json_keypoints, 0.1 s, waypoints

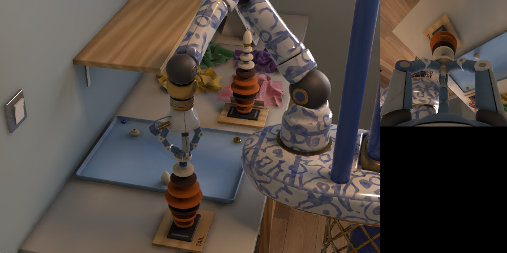R 343 258 265, 0 1 -100, 50 -87 0, 16, tips 0 -16 132, 14 8 131, -14 8 132. Base. Camera -99 1492 1184, 27 -80 -54, -95 -32 -1
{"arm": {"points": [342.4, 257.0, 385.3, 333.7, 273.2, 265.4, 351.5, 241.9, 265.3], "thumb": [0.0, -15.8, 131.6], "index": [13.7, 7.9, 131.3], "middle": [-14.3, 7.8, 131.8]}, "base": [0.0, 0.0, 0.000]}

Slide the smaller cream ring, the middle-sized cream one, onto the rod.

{"arm": {"points": [342.5, 257.2, 382.5, 337.3, 267.2, 262.5, 348.0, 248.2, 262.5], "thumb": [0.0, -10.8, 128.6], "index": [4.3, 2.8, 124.8], "middle": [-4.3, 1.8, 124.8]}, "base": [0.2, 0.0, 0.000]}
